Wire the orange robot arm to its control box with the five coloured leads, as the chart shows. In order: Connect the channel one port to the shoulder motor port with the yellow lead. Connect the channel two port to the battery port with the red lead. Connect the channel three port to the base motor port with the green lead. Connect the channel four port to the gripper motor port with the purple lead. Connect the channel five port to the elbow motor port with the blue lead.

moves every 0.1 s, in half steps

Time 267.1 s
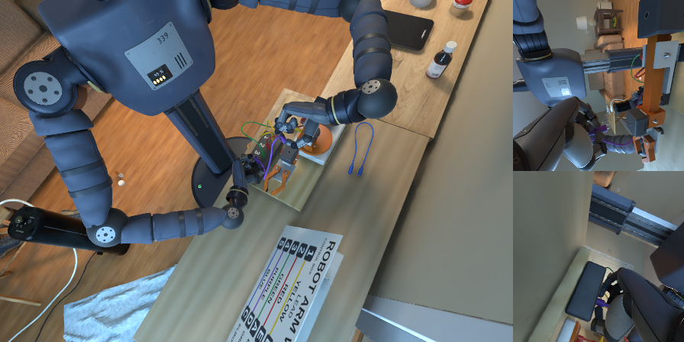C566 R470699347574528561438492578010t514529606i518563608m506544565r490542557l478541552e382650286 L492641330434555449563504423000t517465606i519445608m506455563r490457556l478458551e543619410

R487494490t503498500i499505500m500499507r500499503l501498505 L521522496493506509500
R478490479m500500506r500497504 L506520497
R473482473t502501500m500500505r500498504l500500502 L500516498
R472464465498500504500r500498504l500501503e471464471 L498510500
R477446457495502506500m500500502r500500502
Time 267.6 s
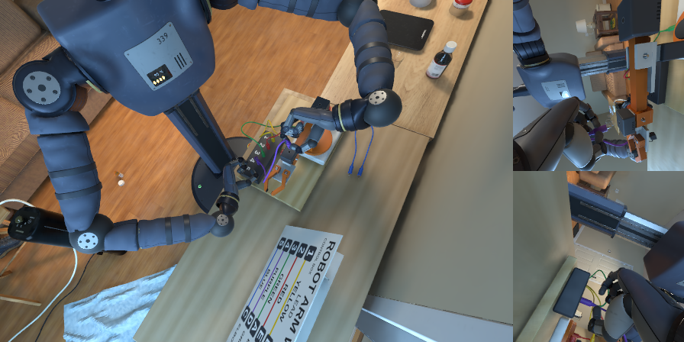C566 R464693340574530560439492579012t517528606i517566608m506544573r490540564l478539557e376645282 L494645330432553449561504421000t517465606i519445608m506455563r490457556l478458551e542622410

R486428450493502509500r500500502l500500502
R494412447491502511500r500500502
R502400446490502513500r500500502l501500501
R504396446490502515500l501500501
R506394446490502515500
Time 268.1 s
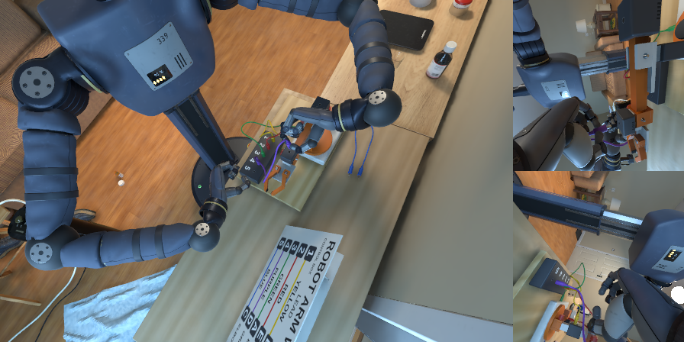C566 R463668325571544555442493581012t517529606i517566608m506543574r490540566l479539559e370627272 L494645330432553449562504421000t517465606i519445608m506455563r490457556l478458551e542622410

R508394449490504515500
R515396453490504513500e512426479
R527402461490502513500e528430483
R545410475490502515500
R564416489490502515500
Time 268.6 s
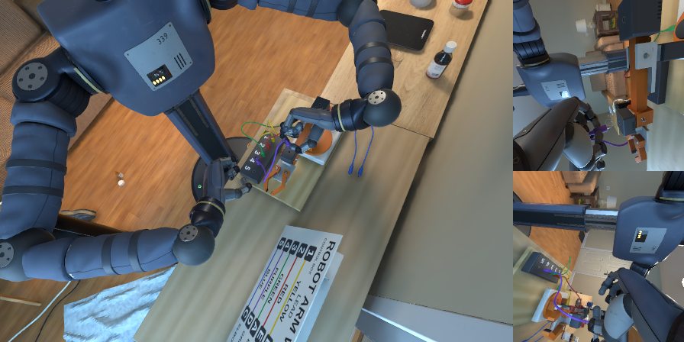C566 R470642314565559548445493583012t517529606i517566608m506543574r490540566l479539559e375608267 L494645330432553449562504421000t517465606i519445608m506455563r490457556l478458551e542622410

R582420501490504513500
R592426507488504513500
R595428511488504515500
R593428511490504513500
R583436510491502511500
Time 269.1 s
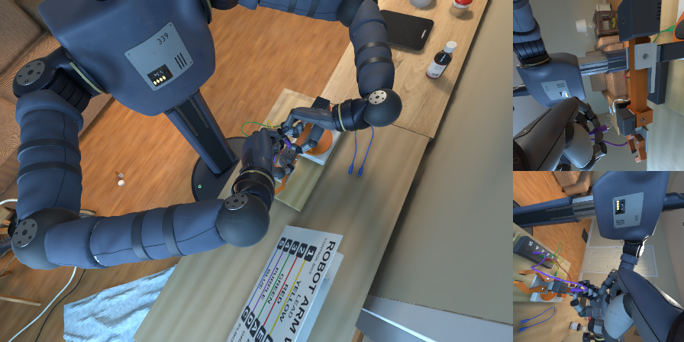C566 R495622315558571540448493585012t517529606i517566608m506543574r490540566l479539559e402593271 L494645330432553449562504421000t517465606i519445608m506455563r490457556l478458551e542622410

R572446508491502509500
R551462508493504507500
R530476503
R512488499498500502500
R502496498 Lt503486493
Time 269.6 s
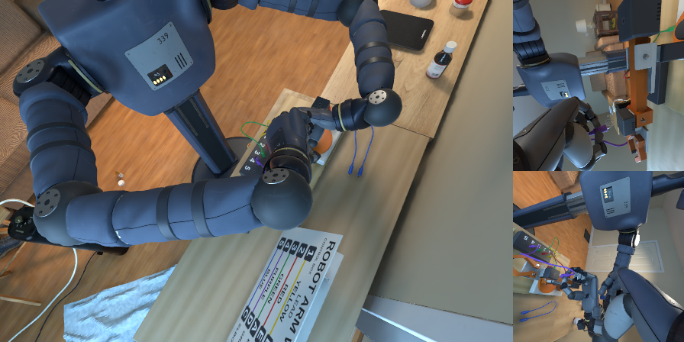C566 R505614316554576537450494586012t517529606i517566608m506543574r490540566l479539559e417585278 L494645330432553449562504421000t517465606i519445608m506455563r490457556l478458551e542622410

L500500500
hold
L500502500498500502500t503485492i504516488
L498506502495500509500t503484491i504517487
L498512502490500517500t503483491
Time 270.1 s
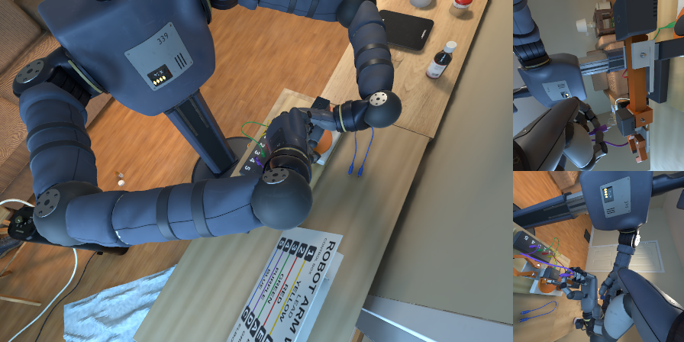C566 R505614316554576536450495586012t517529606i517566608m506543574r490540566l479539559e417585278 L493646330429548448561505421000t519465606i519445608m506455563r490457556l478458551e542623411

L498518502488500519500
L498520502490500519500
L498516500495500511500
L498514500498500504500
L500512500
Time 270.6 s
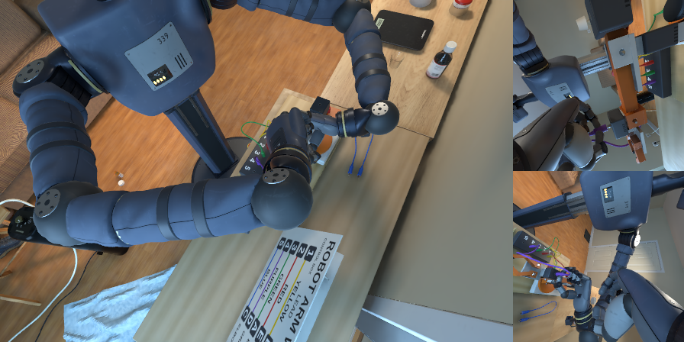C566 R505614316554576536450495586012t517529606i517566608m506543574r490540566l479539559e417585278 L493649330425536445561506421000t518465606i519445608m506455563r490457556l478458551e540628412

L500514500
L500516500
L500520500
L500522500
L500524500
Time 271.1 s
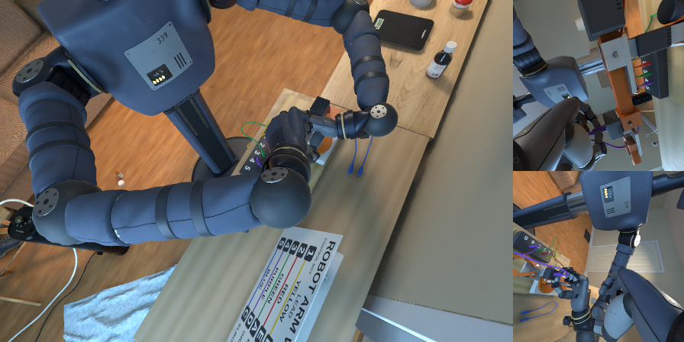C566 R504614317554576536450495586012t517529606i517566608m506543574r490540566l479539559e417585278 L493652330425537445561506421000t517465606i519445608m506455563r490457556l478458551e539629412

L500520498
L500520498
R502500498 Lt503483490i504517488
hold
hold
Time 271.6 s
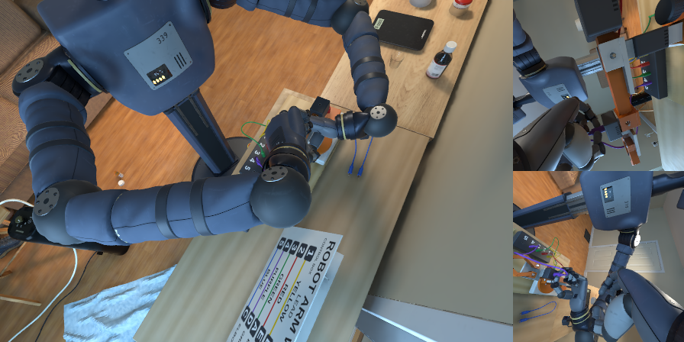C566 R504614317554576536450495586012t517529606i517566608m506543574r490540566l479539559e417585279 L493652330425536445561506421000t515464605i519444608m506455563r490457556l478458551e539629412

hold
L500516498
hold
R500502496500502498500t500498500i500501499 Lt504488493i503514491
R491508491500504498500 L500510498t501496498i501505498
R478518483500506496500 L498504500t500501500i500499500
R457530473503512492500 L498502500t500502501i500498500
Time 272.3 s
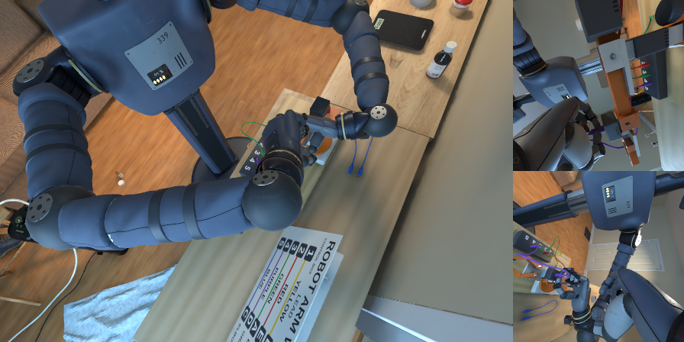C566 R502616315557575535452496588014t517527606i517567607m506544574r490540566l479539559e413586276 L493653330425537445561507421000t515465605i519444608m506455563r490457556l478458551e539629412

R436540464503516488500 L498498500t500504501i499497499
R416548458502520484500 Lt500505501i499496499
R405556453502522480500e359540464 Lt501509500i499489499m500501505r500502503l500501504
R403560453502524480500e352538477 L504496504t502505500i499491500m500501506r500501503l500501503
R405562453504524482500 L513494510i499495500m500500506r500502506l501502506e505488509
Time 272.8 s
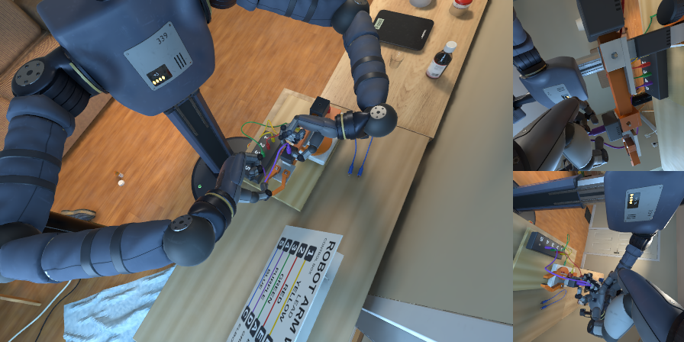C566 R481629303573564523470500595014t517527606i517567607m506544574r490540566l479539559e378596266 L493652330425537445561507421014t515474606i517433607m506456567r490458559l478459554e539629412

R407560453504524482500 L522490517500498500500m500500506r500500504l500501503
R407560453502524482500 L532488522502496502500t501500500m500501505r500500504l500500503
R405562453502524482500 L537492526507488507500r500500502l500500502
R409560453502524482500 L539494525513480510500m500500502r500500502
R418554458502522484500 L540504521519468514500l501500501
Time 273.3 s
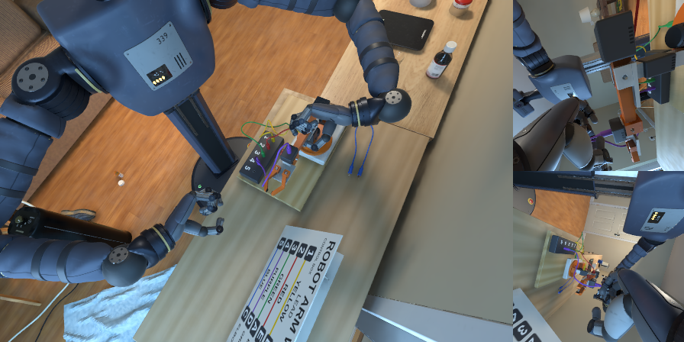C566 R455646290587549506493501600014t517527606i517567607m506544574r490540566l479539559e341606274 L502650335428537441567513427014t517473606i517432607m506457574r490459564l478461558e541626420

R431544466504518486500 L540512517522458521500r500500501l501500501
R452534476503512490500 L539516513525454525500r500501501
R472522485501508494500 L537518510527454525500
R487512490 L535520508529452526500r500501501
L535520508531452528500
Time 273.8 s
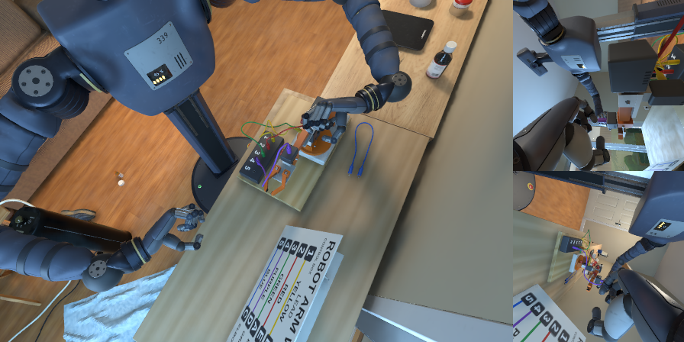C566 R444653283591542496504500600014t517527606i517567607m506544574r490540566l479539559e329608281 L513654338449541424584544468014t517473606i517432607m506456574r490460566l479461559e539624437

R500500500 L533520508531454530500
L533522508531456530500
L533522508531456528500
L532522506531456530500
L532524506531456530500
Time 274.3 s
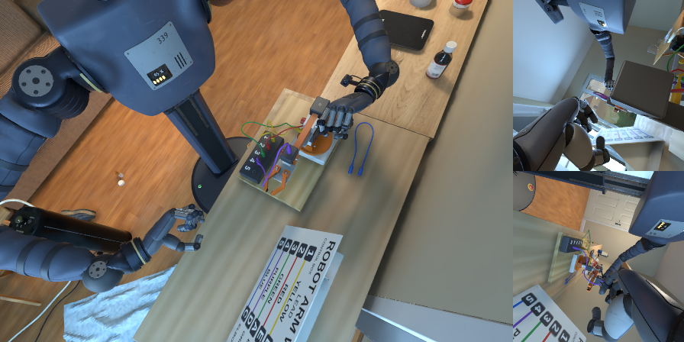C566 R444653283591542497504500600014t517527606i517567607m506544574r490540566l479539559e329608281 L522660339468553421573566514014t517473606i517432607m506456574r490460566l479461559e537620449

L532526506531456530500
L532526506531456532500
L532528506531456532500
L532530504531456532500
L532530504531456532500
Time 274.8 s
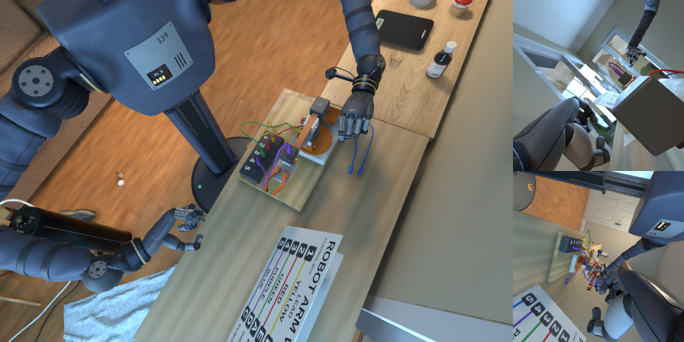C566 R444653283591542497504500600014t517527606i517567607m506544574r490540566l479539559e329608281 L533669341482570431531571563014t517473606i517432607m506456574r490460566l479461559e535615456

L534532504531456532500
L534534504531456532500
L532536502531456530500
L532536502531454530500
L532536502531454530500
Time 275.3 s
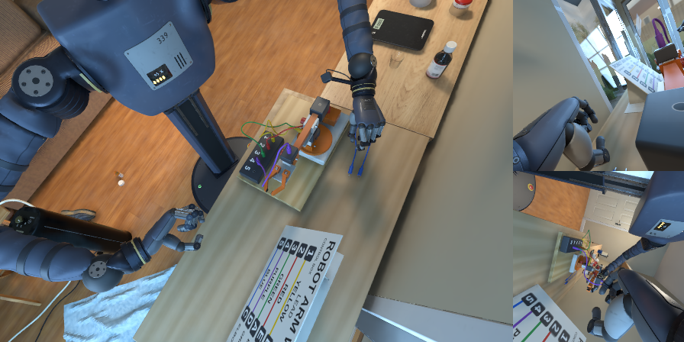C566 R444653283591542497504500600014t517527606i517567607m506544574r490540566l479539559e329608281 L542679342485583447480550584014t517473606i517432607m506456574r490460566l479461559e534614457

L534538502531454530500
L534536502529454527500
L534538502529454527500
L534542502529458526500
L530546501526462523500
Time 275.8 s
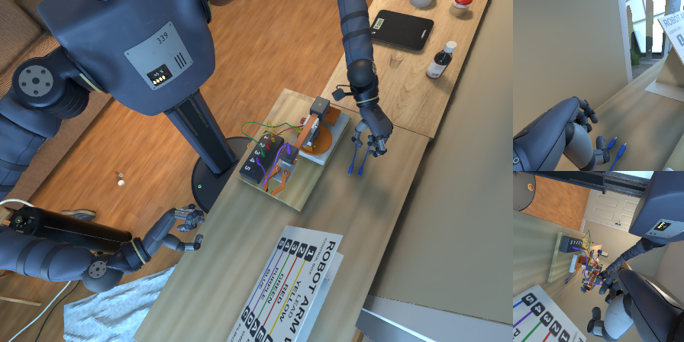C566 R444653283591542497504500600014t517527606i517567607m506544574r490540566l479539559e329608281 L551690344480591465436515575014t517473606i517432607m506456574r490460566l479461559e536617451

L522550503520470516500
L516552502515478512500
L508550501507488507500
L502546500
L500534500
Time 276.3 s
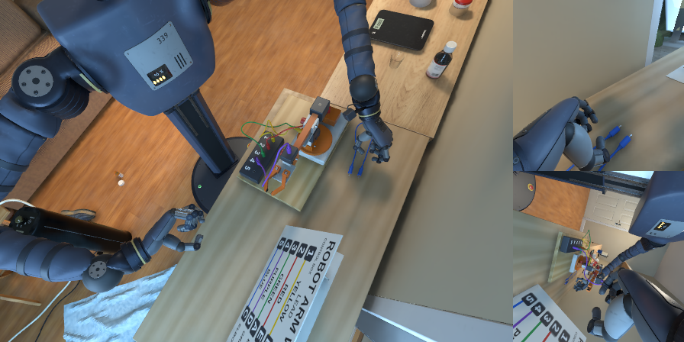C566 R444653283591542497504500600014t517527606i517567607m506544574r490540566l479539559e329608281 L554704344476593471423500564014t517473606i517432607m506456574r490460566l479461559e536624445

L500522502
L500508500
L500502500
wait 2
Li500500501
Lt513494503i499493504m500501504r500500501
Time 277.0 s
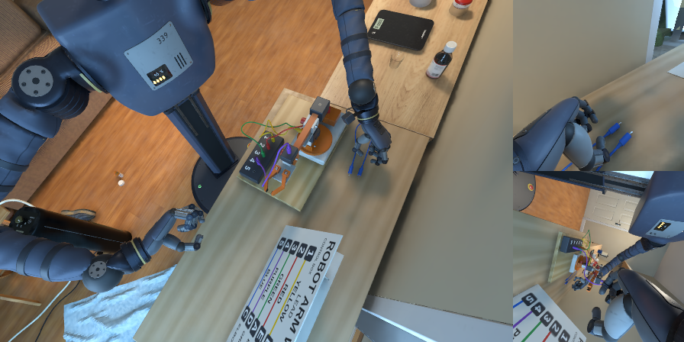C566 R444653283591542497504499600014t517527606i517567607m506544574r490540566l479539559e329608281 L554707344476593471423500564014t517473606i517432608m506456574r490460566l479461559e536626445

Lt536477501i497466509m498491530r500500517l500501506
Lt546458490i502441499m497448551r497473548l496493529
Lt534446475i507443489m498404530r493421545l487459544
Lt506446467i508465484m500407496r493403513l479423521
Lt490462474i508485489m502448479r496427482l484430496
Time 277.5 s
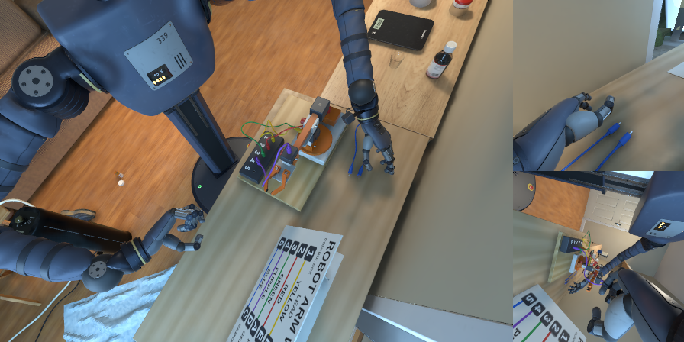C566 R444653283591542497504499600014t517527606i517567607m506544574r490540566l479539559e329608281 L554707344476593471423500564034t570415586i521365605m503368619r483388619l463420606e536626445

Lt490482487m501484488r500478488l496460482
Lt494497500i500508508m501500500r500497498l501488491
Lt497514510i492538525m499535517r501521512l502504503
Lt490528514i491570526m500585506r504570509l506541516
Lt479540508i495574514m501592469r507592474l514574497
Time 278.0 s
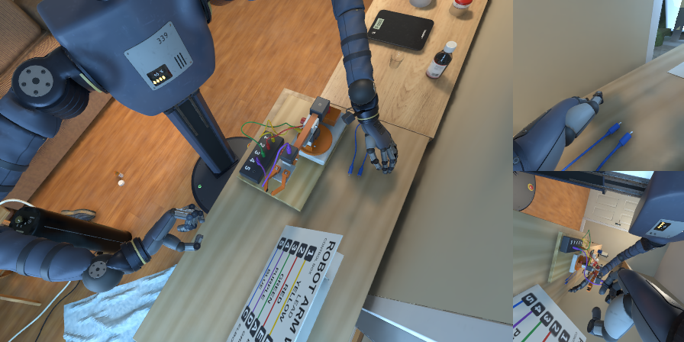C566 R444653283591542497504499600014t517527606i517567607m506544574r490540566l479539559e329608281 L554707344476593471423500564000t554411585i517398625m504397625r484393618l462394598e536626445

Lt469542496i500553500m502560454r506567450l515567468
Lt477529494i501525496r503524456l504536459
Lt486517495i500508498m501503490l504507475
Li500503499m501501494r500500495l503500491
L498500498t497502499i500503499m500500495r500500498l502500497
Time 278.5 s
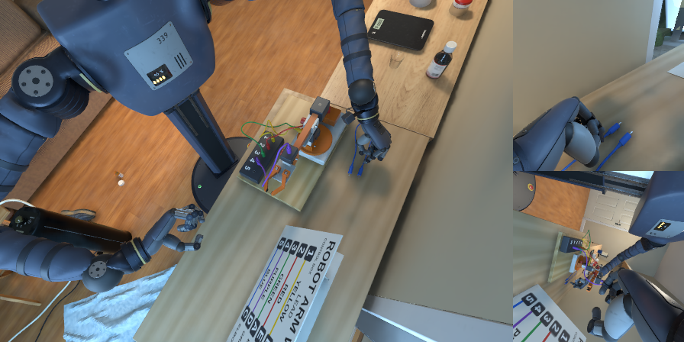C566 R444653283591542497504499600014t517527606i517567607m506544574r490540566l479539559e329608281 L554707344476593471423500564000t523454581i517450625m506456578r490460567l476461562e536626445

L491502495t498501499i500502499
L481504490t499501499l501500499
L472508485
L468512482
L475514487
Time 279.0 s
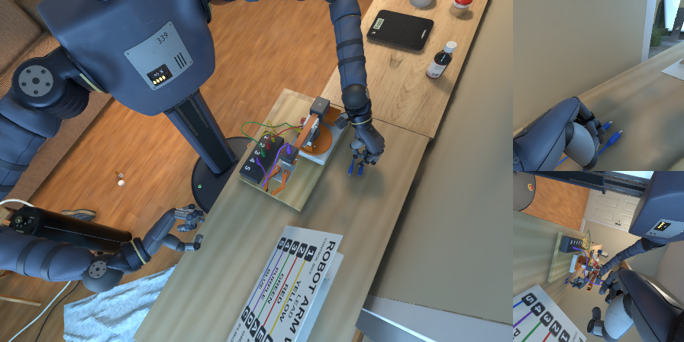C566 R444653283591542497504499600014t517527606i517567607m506544574r490540566l479539559e329608281 L549709341476593471423500564000t521456580i517452624m506456575r490460566l478461560e535630444

L491512495
L498514500
L500514500
L502512500
L504510498
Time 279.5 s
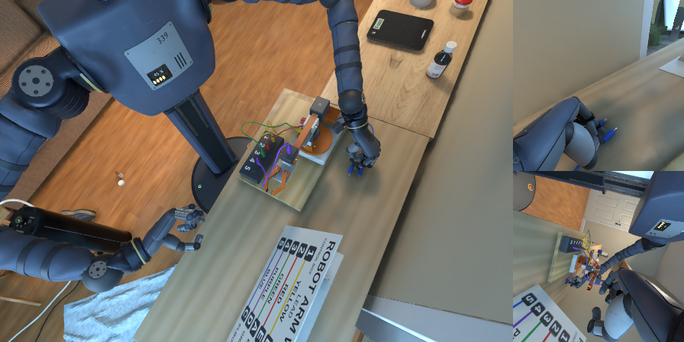C566 R444653283591542497504500600014t517527606i517567607m506544574r490540566l479539559e329608281 L547712340476593471423500564000t521456580i517452624m506456575r490460566l478461560e534632442

L513508493
L521502488
L527500489i499497501
L529500489i500500501
L528500487i499497501
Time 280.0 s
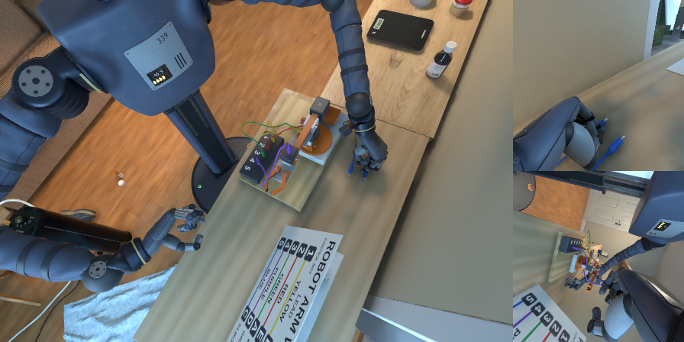C566 R444653283591542497504500600014t517527606i517567607m506544574r490540566l479539559e329608281 L553713338476593471423500564000t521456580i517452625m506456575r490460566l478461560e535633439

L528498487i500499500
L525494489i500501500
L521486492i500499500
L511470495i500499500
L502458500
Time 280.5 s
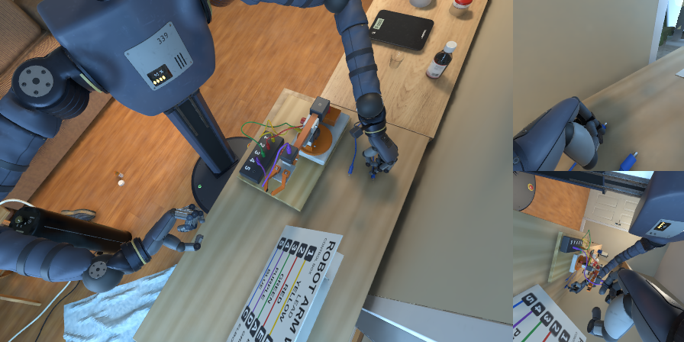C566 R444653283591542497504499600014t517527606i517567607m506544574r490540566l479539559e329608281 L559710335476593471423500564000t521456580i517452624m506456575r490460566l478461560e537630436

L496460502i500501500
L496470502i500502500
L498484500i500501500
R500500500 L500494500i500499500
hold
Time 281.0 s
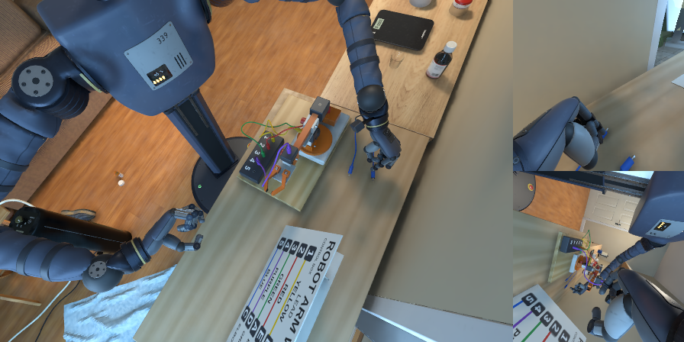C566 R444653283591542497504499600014t517527606i517567607m506544574r490540566l479539559e329608281 L558703335476593471423500564000t521456580i517453624m506456575r490460566l478461560e538627438

hold
hold
Lt500500507i499489503
Lt498508528i497471505
Lt496531543i497452503
Lt495549533i498453498
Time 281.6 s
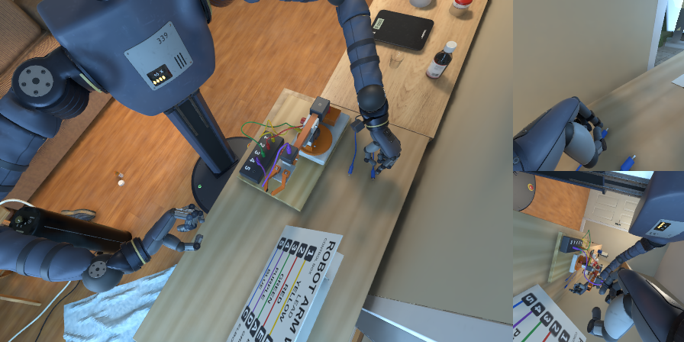C566 R444653283591542497504499600014t517527606i517567607m506544574r490540566l479539559e329608281 L558703335476593471423500564008t519465610i515428629m506456575r490460566l478461560e538627438

Lt496546514i500466495l501500500
hold
Lt499511498
Lt500504499
hold
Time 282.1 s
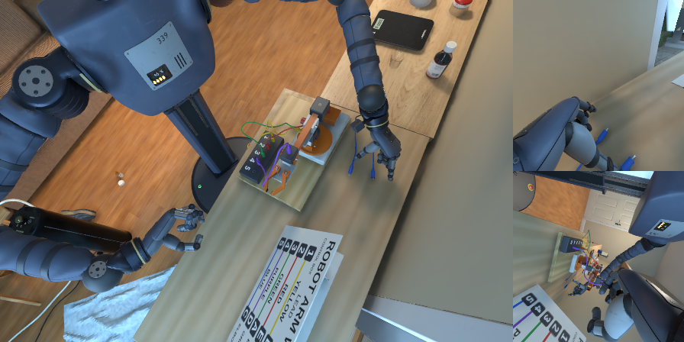C566 R444653283591542497504499600014t517527606i517567607m506544574r490540566l479539559e329608281 L558703335476593471423500564071t515512623i515395624m506456575r490460566l479461560e538627438

hold
hold
L500500502502496500500t500492501i500504501
L502502502502494500500t500485501i500512501
L502504504500492500500t500486499i500512501
L501504508500488500500t500489494i500509498
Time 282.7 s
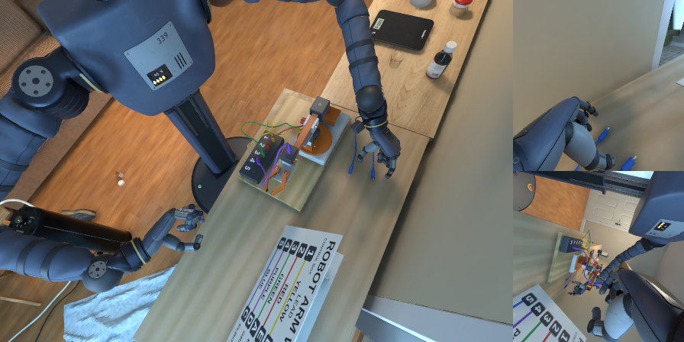C566 R444653283591542497504499600014t517527606i517567607m506544574r490540566l479539559e329608281 L559704336477593471420500560049t515497623i515408626m506456575r490460566l479461560e537628438

L501506510500486500500t500489487i500510489
L503504508500484500500t501489484i501512482
L501506508500484500500t501488488i501510485
L501504508500484500500t501488494i501509493
L501504508500484500500t500493499i501510499
